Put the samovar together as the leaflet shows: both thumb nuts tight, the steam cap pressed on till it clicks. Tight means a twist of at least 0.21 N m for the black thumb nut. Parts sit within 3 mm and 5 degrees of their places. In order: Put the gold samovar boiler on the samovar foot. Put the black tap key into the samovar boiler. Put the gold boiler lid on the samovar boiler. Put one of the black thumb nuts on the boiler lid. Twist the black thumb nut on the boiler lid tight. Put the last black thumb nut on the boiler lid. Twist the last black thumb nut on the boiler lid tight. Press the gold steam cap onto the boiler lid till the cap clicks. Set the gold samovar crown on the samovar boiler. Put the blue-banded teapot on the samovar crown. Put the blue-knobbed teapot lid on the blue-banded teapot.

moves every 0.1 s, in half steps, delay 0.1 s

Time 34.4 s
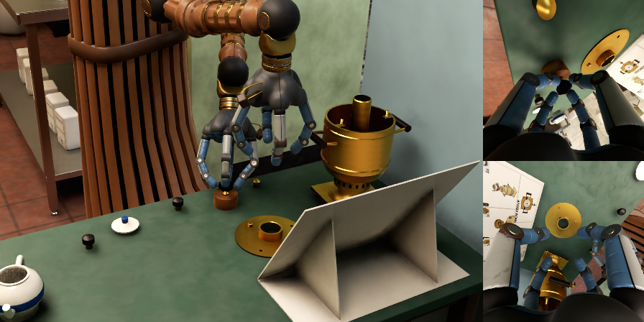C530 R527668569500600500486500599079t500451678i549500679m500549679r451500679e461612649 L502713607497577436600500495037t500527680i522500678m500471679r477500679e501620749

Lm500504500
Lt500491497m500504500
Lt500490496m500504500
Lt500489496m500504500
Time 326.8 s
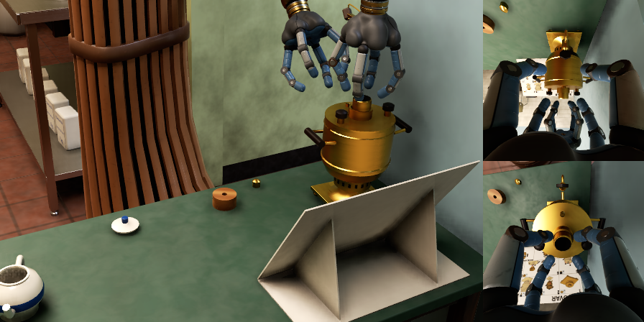C530 R581651612500600500592500460062t500459678i540500679m500541679r459500679e509578688 L561661655530568433544553573095t500557679i557500678m500443679r443500679e468614779

R496524500
R498524499
R498524499
R497514501
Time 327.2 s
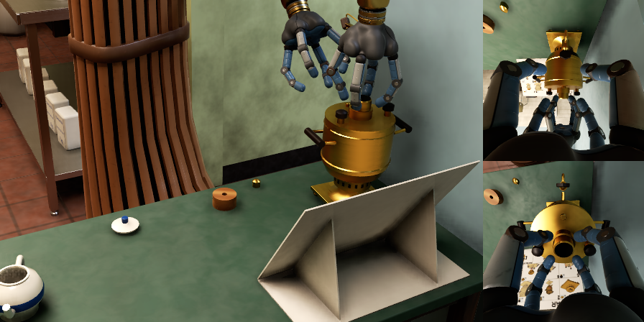C530 R581657612500600500592500460062t500459678i540500679m500541679r459500679e507580687 L561661655530568433544553573095t500557679i557500678m500443679r443500679e468614779

R497502501501500498500
hold
R496498500
Rt500502500i498500500m500498500r503500500
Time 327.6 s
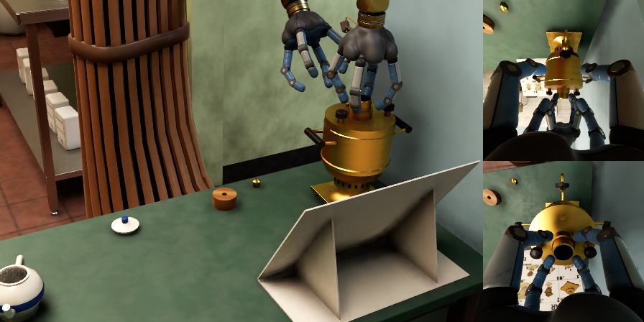C530 R581658612501600500592500460062t500459678i540500679m500541679r459500679e507581686 L561661655530568433544553573095t500557679i557500678m500443679r443500679e468614779

Rt500504500i495500500m500495500r505500500
Rr505500500
Rt500504500i495500500m500495500r505500500
Rt500504500i495500500m500495500r505500500
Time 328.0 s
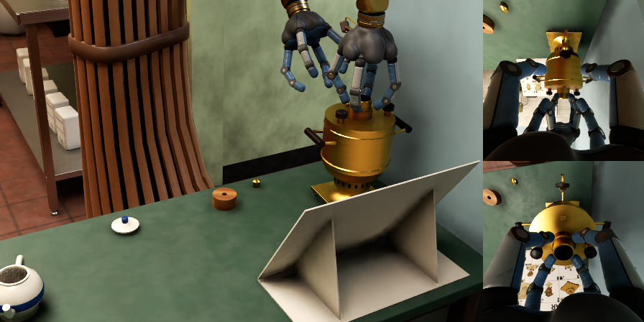C530 R581658612501600500592500460054t500463678i536500679m500537679r464500679e507581687 L561661655530568433544553573095t500557679i557500678m500443679r443500679e468614779

Rt500504500i495500500m500495500r505500500
Rt500504500i495500500m500495500r505500500
Rt500504500i495500500m500495500r505500500
Rt500504501i495500500m500499500r500500499
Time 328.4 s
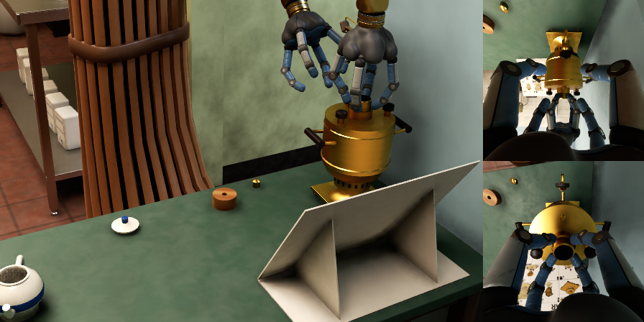C530 R581658612501600500592499460044t500468678i530500679m500532679r469500679e507581687 L561661655530568433544553573095t500557679i557500678m500443679r443500679e468614779

Rt500504501i500499500m500500499
Rt500505500r500500499
Rt500505498i492500497m500491497r508500497
Rt500512493i479500490m500478491r521500491
Rt500517490i473500485m500472486r527500486
Ri474500486
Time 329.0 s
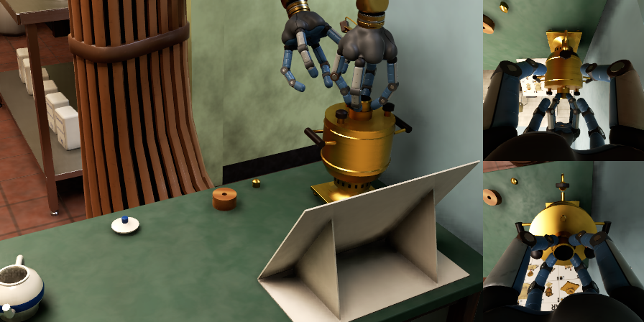C530 R581658612501600500592499460038t500473679i527500679m500530679r470500678e507581687 L561661655530568433544553573095t500557679i557500678m500443679r443500679e468614779

Rr525501487
hold
Ri475501486
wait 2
R496498500500496500500e505494498
R496498500500492500500
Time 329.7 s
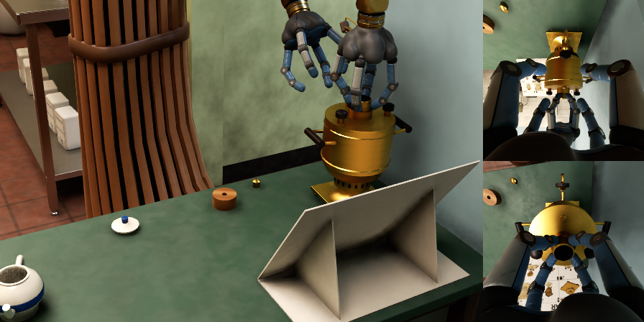C530 R581658612501600500592499460037t500473678i527500678m500530679r470500678e507581687 L561661655530568433544553573095t500557679i557500678m500443679r443500679e468614779

R496498500500490500500
R496498500500490500500t500518490i472500484m501471484r528502485
R496498498500494500500t500521488i469499481m502467481r532502482
Rt500523487i466499479m502464479r535503480
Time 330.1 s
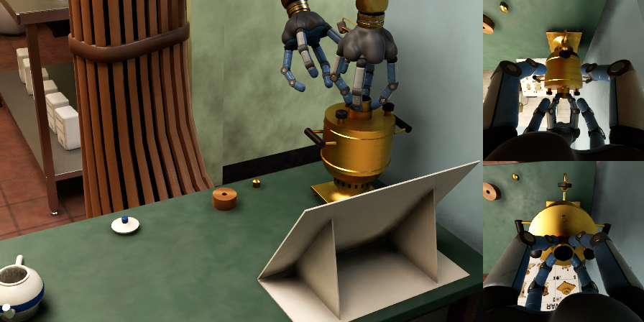C530 R581658612501600500594499466037t500473678i527501678m498530679r470499678e506581687 L561661655530568433544553573095t500557679i557500678m500443679r443500679e468614779

R496498498500498500500
Rm502465479
hold
R496498498500496500500
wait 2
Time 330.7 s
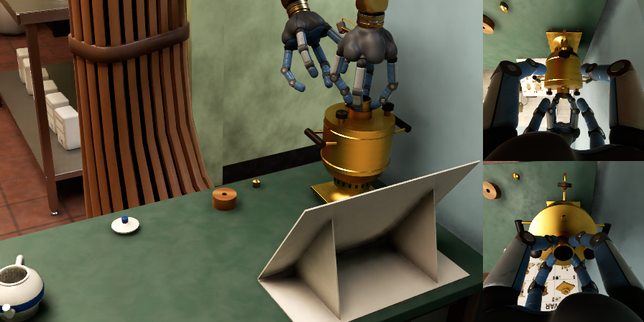C530 R581658612501600500595499468037t500473678i527501678m498530678r470499678e506581687 L561661655530568433544553573095t500557679i557500678m500443679r443500679e468614779

R496498500500498500500t500518490i474499485m502473485r527503486
Rt500506497i491500496m501490496r510501496
Rt500499500i501500500m500501500r499500500
Rt500499500i501500500
Rt500498500i501500500m500501500r499500500
Rt500498500i501500500m500501500r498500500
Rt500494500i506499500m500505500r495500500
Rt500493500i509499499m501507499r493501500
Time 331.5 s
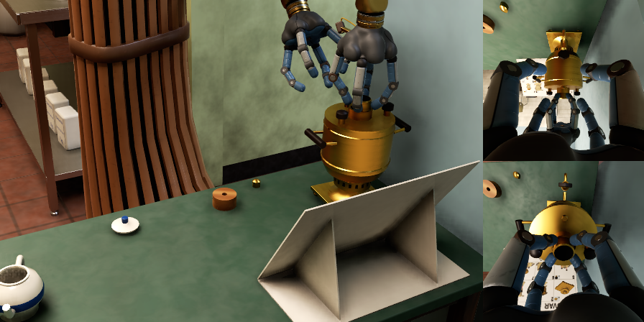C530 R580658612501600500595499469043t500470679i530501679m498533679r468499679e506581687 L561661655530568433544553573095t500557679i557500678m500443679r443500679e468614779

Rt500494500i507499500m501505500r495501500
Rm501502500r498501500
hold
hold
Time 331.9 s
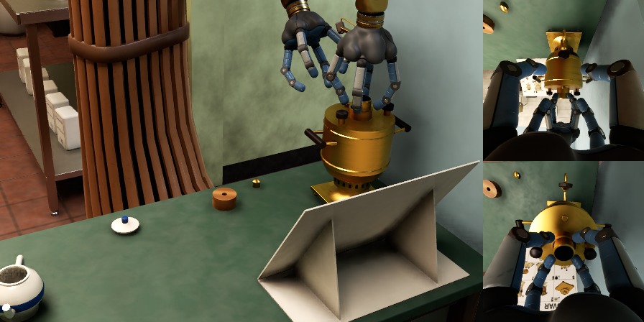C530 R580658612501600500595499469056t500463679i537500679m499538679r462500679e506581687 L561661655530568433544553573095t500557679i557500678m500443679r443500679e468614779

R496478498
R494458499
R491442500
R484438497500498500500e512484508
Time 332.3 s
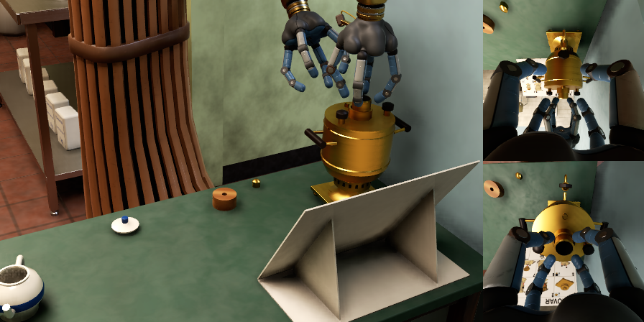C530 R580652612501600500595499469056t500463679i538500679m500538679r462500679e506581688 L561661655530568433544553573095t500557679i557500678m500443679r443500679e468614779

R469454494502486501500e501498507
R452478494502472501500e483518503
R437496492499466502500e468534502
R431504491499464502500e462540501
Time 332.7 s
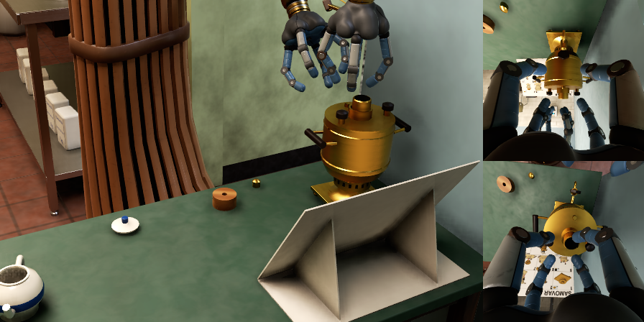C530 R572644611501600500599499483056t500463679i538500679m500538679r462500679e505581690 L561661655530568433544553573095t500557679i557500678m500443679r443500679e468614779

R429508490502464501500
R430506489502466501500
R429506490499466502500
R429508490499466502500
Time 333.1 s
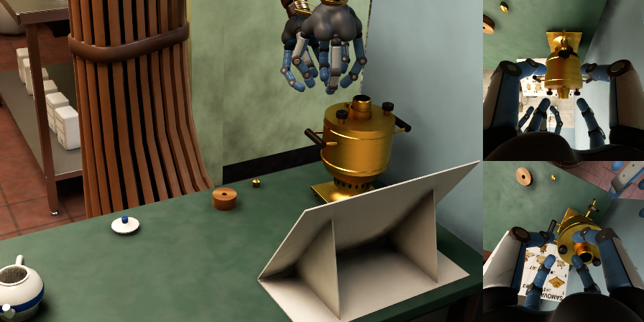C530 R557645609501600500599499510056t500463679i538500679m500538679r462500679e495591691 L561661655530568433544553573095t500557679i557500678m500443679r443500679e468614779

R427508489502466501500e452538488
R427508489502466501500e452536488
R429508490502464501500e447538486
R430508493501464503500e442538481
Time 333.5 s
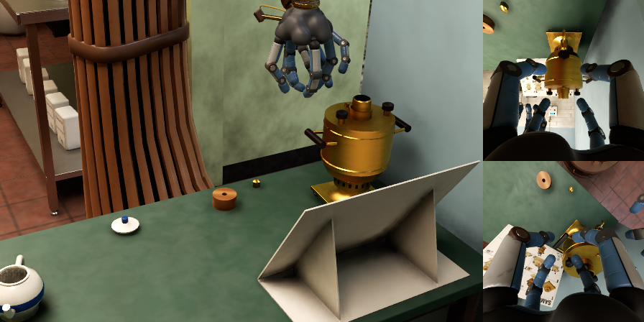C530 R542647607501600500593499536056t500463679i538500679m500538679r462500679e483601689 L561661655530568433544553573095t500557679i557500678m500443679r443500679e468614779

R436516498501466503500e438536481
R445526504502466501500e433536483
R457544519502466501500e426536489
R470558534500466500500e420534490
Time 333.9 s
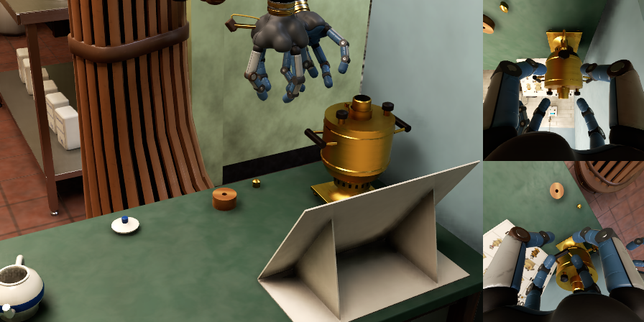C530 R529652608500600500580500560056t500463679i538500679m500538679r462500679e468609686 L561661655530568433544553573095t500557679i557500678m500443679r443500679e469614779

R476560537500468500500e427526496
R478556536502470501500e450512511
R480558537502468501500e473500534
R481564540502466501500e486492553
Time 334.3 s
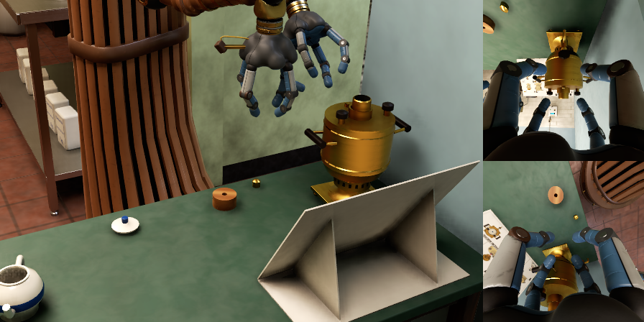C530 R524665615500600500563500578056t500463679i538500679m500538679r462500679e452615686 L560661655530568433544553573095t500557679i557500678m500443679r443500679e469614779

R478566541500466500500e493486561
R478568541500466500500e496482563
R481572535499474502500e509480555
R489574523499484502500e526478548
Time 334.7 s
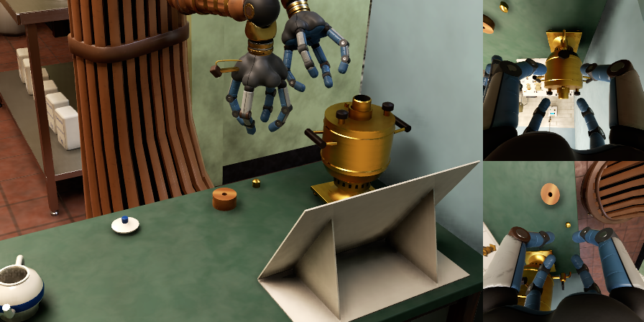C530 R520681624500600500540499591056t500463679i538500679m500538679r462500679e449612699 L561661655530568433544553573095t500557679i557500678m500443679r443500679e469614779

R497578516e544472541
R505582513e561464538
R506582512e570462529
R505580509498500499500e548476510
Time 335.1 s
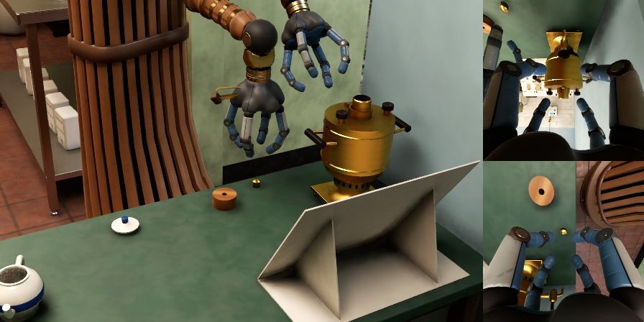C530 R520699628500600501536499593056t500463679i538500679m500538679r462500679e458606708 L561661655530568433544553573095t500557679i557500678m500443679r443500679e469614779

R504568506e520496492
R501552503
R498530499
R498510499
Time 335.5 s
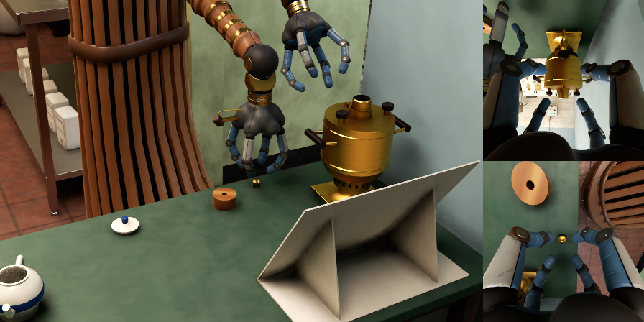C530 R521713629499600501536500593056t500463679i538500679m500538679r462500679e465604707 L561661655530568433544553573095t500557679i557500678m500443679r443500679e469614779

hold
hold
hold
R500512500i499500500m500499500
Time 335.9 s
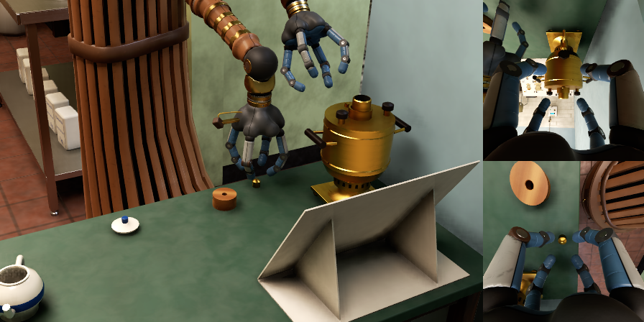C530 R521714629500600500536500593056t500463679i538500679m500538679r462500679e464605707 L561661655530568433544553573095t500557679i557500678m500443679r443500679e469614779

R499524497t500506500i494500500m500493500r506500500
R497530496t500511500i488500500m500488500r511500500
R497530496t500511500i489500500m500488500r512500500
R496528498t500503499i495500498m500495498r505500498
